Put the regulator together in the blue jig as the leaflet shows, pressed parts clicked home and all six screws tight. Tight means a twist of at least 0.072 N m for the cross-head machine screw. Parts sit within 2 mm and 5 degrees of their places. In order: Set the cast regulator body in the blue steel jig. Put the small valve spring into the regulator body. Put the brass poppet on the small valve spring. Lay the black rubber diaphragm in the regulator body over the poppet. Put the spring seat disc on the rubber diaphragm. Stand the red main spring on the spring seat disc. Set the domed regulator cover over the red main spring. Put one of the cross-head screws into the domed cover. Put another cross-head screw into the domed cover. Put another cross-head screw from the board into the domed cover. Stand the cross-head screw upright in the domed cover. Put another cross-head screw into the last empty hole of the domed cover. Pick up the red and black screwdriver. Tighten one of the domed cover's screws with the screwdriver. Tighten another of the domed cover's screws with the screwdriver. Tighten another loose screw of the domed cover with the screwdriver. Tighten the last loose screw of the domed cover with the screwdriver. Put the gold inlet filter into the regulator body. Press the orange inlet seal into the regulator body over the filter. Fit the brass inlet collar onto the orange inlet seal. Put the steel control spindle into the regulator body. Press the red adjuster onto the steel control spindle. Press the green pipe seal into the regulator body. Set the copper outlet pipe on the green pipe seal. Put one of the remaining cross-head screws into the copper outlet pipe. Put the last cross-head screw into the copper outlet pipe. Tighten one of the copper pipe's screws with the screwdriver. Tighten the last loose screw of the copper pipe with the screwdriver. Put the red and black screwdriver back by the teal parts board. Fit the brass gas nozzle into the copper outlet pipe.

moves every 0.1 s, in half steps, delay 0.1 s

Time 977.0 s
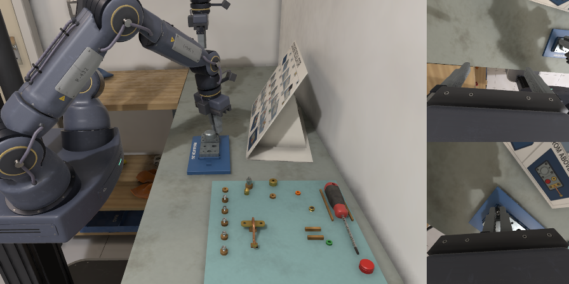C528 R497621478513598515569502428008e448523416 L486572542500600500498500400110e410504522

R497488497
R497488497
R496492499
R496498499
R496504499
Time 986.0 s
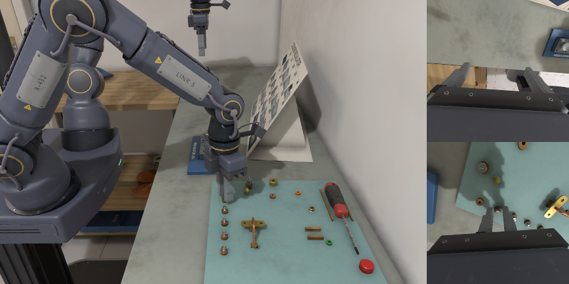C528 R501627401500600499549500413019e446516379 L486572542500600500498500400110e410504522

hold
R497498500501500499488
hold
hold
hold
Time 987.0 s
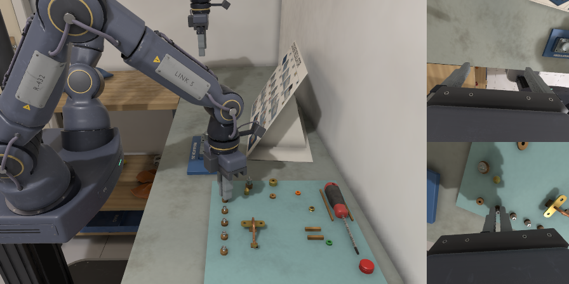C528 R501623401500600500549500413008e444515379 L486572542500600500498500400110e410504522

R493418518500488500500
R487426552500484500500
R480454582500482500500
R475480600499482501500
R475492606500484500500
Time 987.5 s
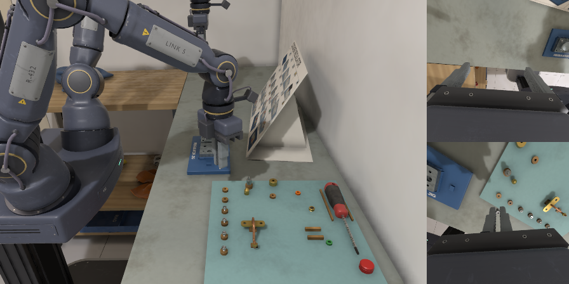C528 R497609417500600500560500420008e439510383 L486572542500600500498500400110e410504522

R474498604500484500500
R474500604500484500500
R471500607501484501500
R472498606503486500500
R474500607501484499500
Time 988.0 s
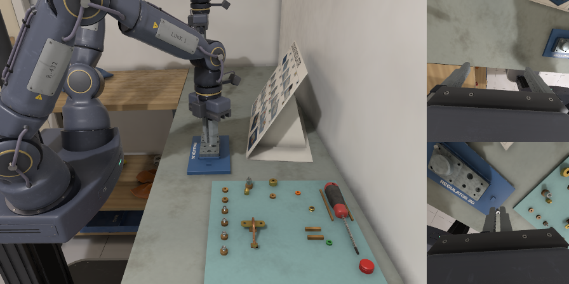C528 R492609441500600500570500428008e441512394 L486572542500600500498500400110e410504522

R474506604501484499500
R474520602500486500500
R478532586500488500500
R485540556501492499500
R493536521
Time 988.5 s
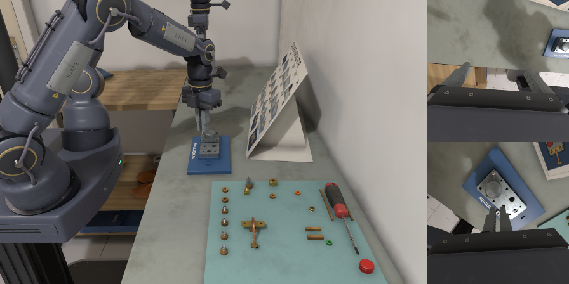C528 R486614466500600499578500437008e444517410 L486572542500600500498500400110e410504522

R496522501
R499508499
hold
R499498499
hold
hold
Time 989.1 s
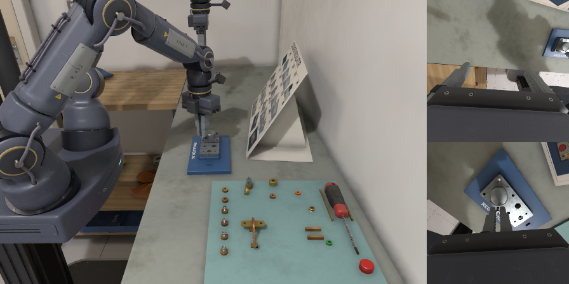C528 R486618468501600500578500438008e445519413 L486572542500600500498500400110e410504522

hold
R497502497
R497506497
R499508496
R500508497
R499510499
R499510499
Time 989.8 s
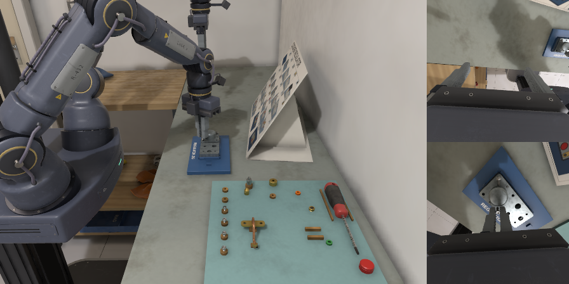C528 R486620467500600500578500438008e446520413 L486572542500600500498500400110e410504522

R497510497
R497510497
R497498497
hold
hold
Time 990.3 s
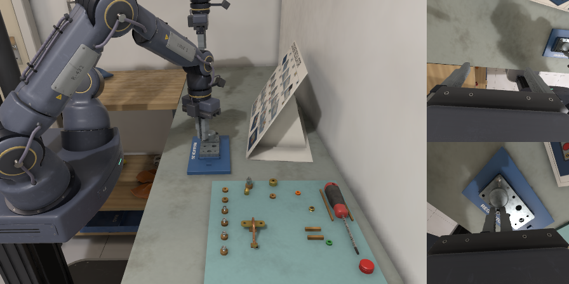C528 R486621468501600500578500438008e446520413 L486572542500600500498500400110e411504522

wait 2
R499498499
R499500499
R499504499
R497506497
R497510497
hold
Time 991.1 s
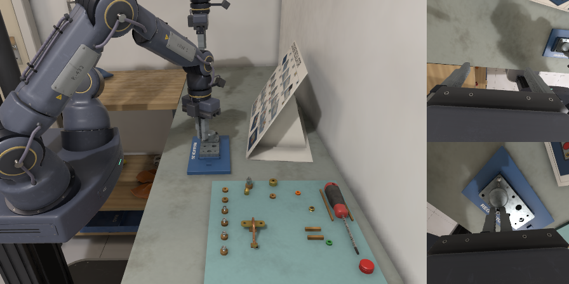C528 R486621468501600500578500438008e446520413 L486572542500600500498500400110e410504522

R499498499
R497498497
hold
hold
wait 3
R497492497
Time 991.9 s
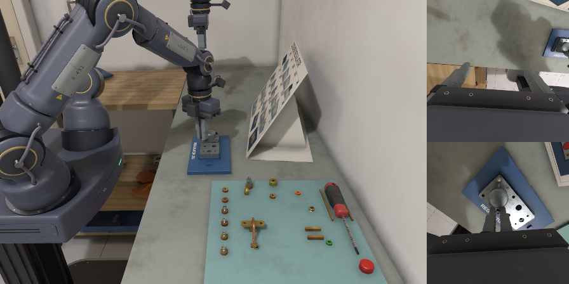C528 R486621468501600500578500438008e446520413 L486572542500600500498500400110e410504522

R497488497
R497488497
hold
hold
R499504499
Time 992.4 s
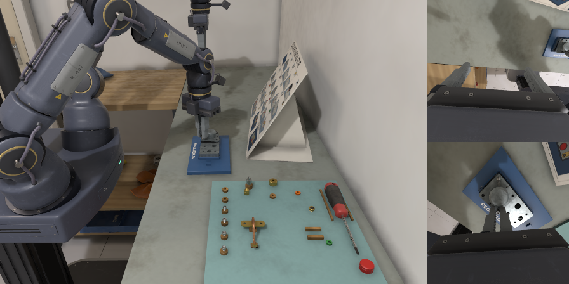C528 R486619467501600500578500438008e446519413 L486572542500600500498500400110e410504522

R499508499
R499510499
R499508499
R497510497
R497510497
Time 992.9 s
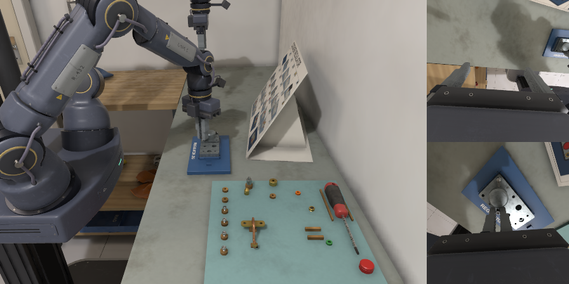C528 R486621468501600500578500438008e446520413 L486572542500600500498500400110e410504522

R499498499
R499492499
hold
R497498497
hold
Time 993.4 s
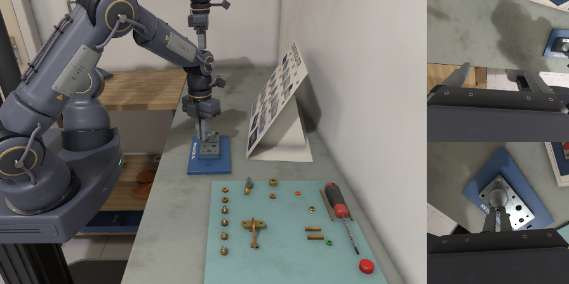C528 R486621467500600500578500438008e446520413 L486572542500600500498500400110e410504522

hold
hold
R497500497
R497504497
R499506499
R499506499
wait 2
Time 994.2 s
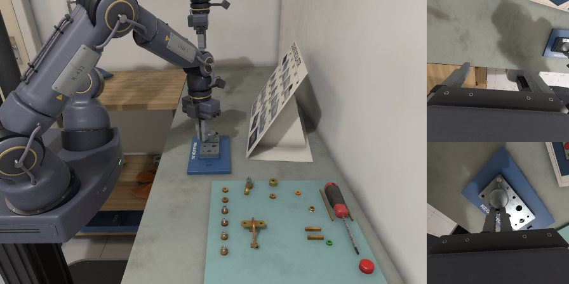C528 R486622468501600500578500438008e447521414 L486572542500600500498500400110e410504522

hold
hold
R499498496500500500514
R499498496500500500508
hold
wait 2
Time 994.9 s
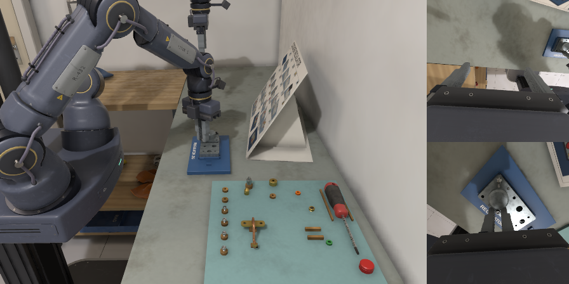C528 R486622467501600500578500438016e447521414 L486572542500600500498500400110e410504522

hold
R497500500
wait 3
R499482499
R499464496500500500503
R502450482500506500500
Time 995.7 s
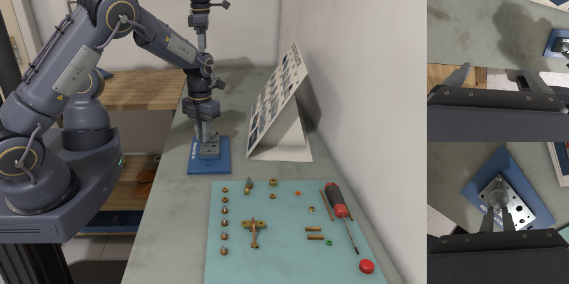C528 R486622467500600500578500438016e446521413 L486572542500600500498500400110e410504522

R505448462500514500500
R509464438500524500500
R513482422500532500500
R516496408499536501500
R518498398500536500500
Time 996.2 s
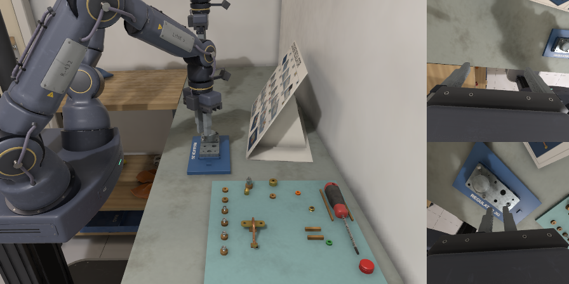C528 R488612454501600500565500424019e442513402 L486572542500600500498500400110e410504522

R516498391500536500500
R518498390500536500500
R519498391500536500500
R521500390500536500500
R519498391500536500500
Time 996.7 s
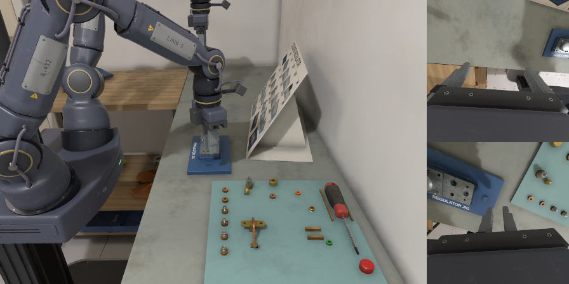C528 R493612430500600500540500409019e439510391 L486572542500600500498500400110e410504522

R518500390499536501500
R518500393499536501500
R516506400500534500500
R515516410500530500500
R510528425500524500500
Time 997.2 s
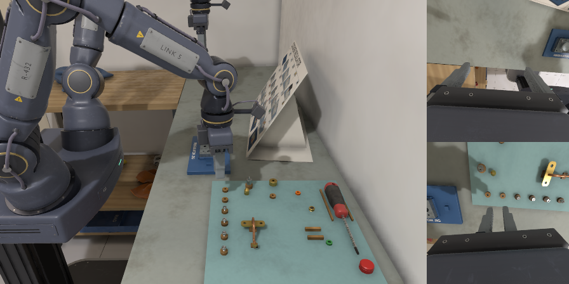C528 R498612402500600500510500400019e437509381 L486572542500600500498500400110e410504522

R507534451499516499500
R504534476
R500522492
hold
hold
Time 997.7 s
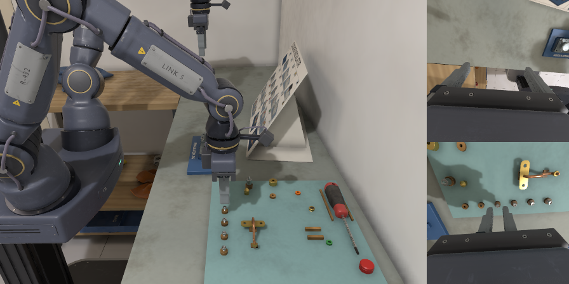C528 R500620391500600500498500400019e440512378 L486572542500600500498500400110e410504522

hold
hold
R499514501
R499528501
R497532500
R497526500500500500493
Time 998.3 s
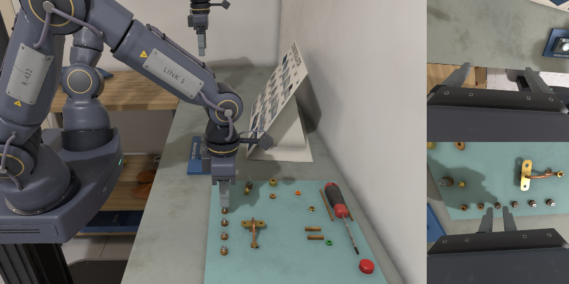C528 R500623391500600500498500400019e442513378 L486572542500600500498500400110e410504522

R497516500
hold
R500500500
R499500499500498500488
hold
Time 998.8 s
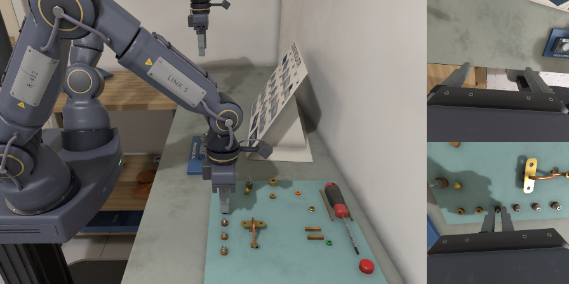C528 R500627391500600500498500400009e444515379 L486572542500600500498500400110e410504522

hold
hold
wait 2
R499480499500502500500
R499456501500506500500
R497426514501516499500
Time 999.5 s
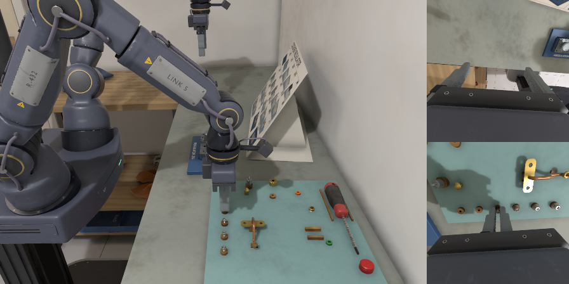C528 R500623391500600500497500400008e442513378 L486572542500600500498500400110e410504522

R491414531500524500500
R488430562500532500500
R482460590501536501500
R481486609501536501500
R479494619500534500500
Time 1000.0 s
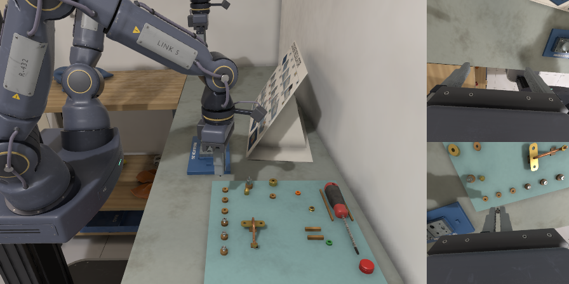C528 R497609409500600500470500405008e435508386 L486572542500600500498500400110e411504522

R478498617500532500500
R478498620500532500500
R478500617500530500500
R478500617501530499500
R478498617503532500500
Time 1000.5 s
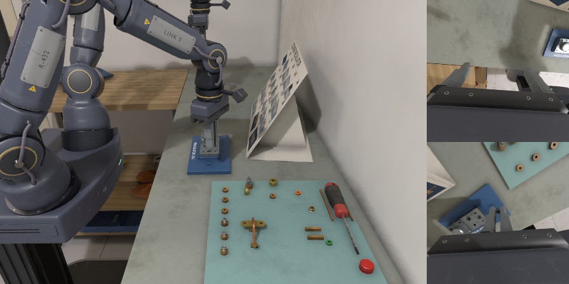C528 R492609440500600499445499417008e435509405 L486572542500600500498500400110e410504522

R479498616503532500500
R479500616500532500500
R479504616500532500500
R479516610501530499500
R482530596501526499500
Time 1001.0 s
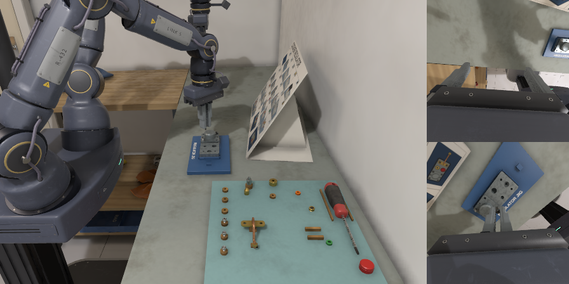C528 R488610467499600500425499434008e434514421 L486572542500600500498500400110e410504522

R487540561500516500500
R494540528501506501500
R499526504
hold
hold
